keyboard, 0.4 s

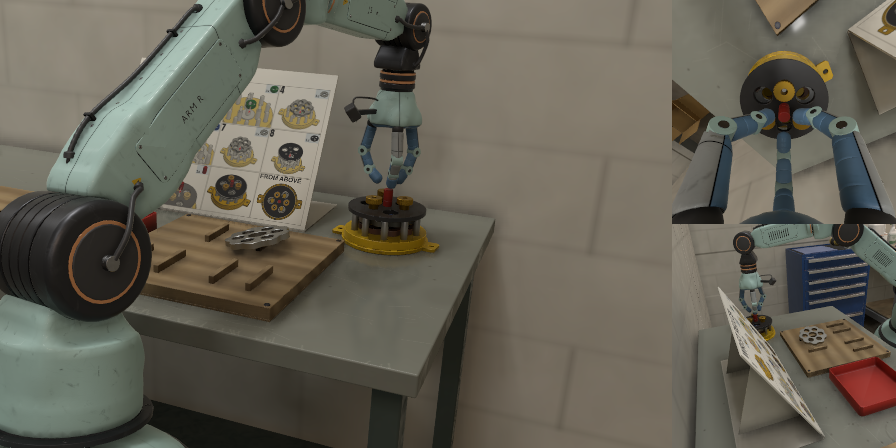R 109 293 1186, 0 100 0, -10 0 100, 25, tips 0 -21 147, 18 10 146, -18 10 146. Base. Camera 409, 2 31 95, 100 -6 0

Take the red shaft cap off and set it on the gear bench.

> f21 x9 thumb 0 5 -1 index -5 -3 0 middle 5 -3 0
